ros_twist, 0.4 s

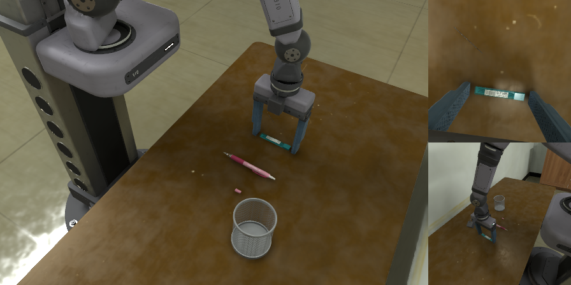R 421 154 469, 1 1 -100, 100 -5 1, 100. Camera 611 -457 1145, -35 57 -74, 85 53 0

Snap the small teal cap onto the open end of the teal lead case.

twist: {linear: {x: 0.004, y: -0.001, z: 0.037}, angular: {x: 0.00, y: 0.00, z: -1.08}}
gripper: {position: 0.100}
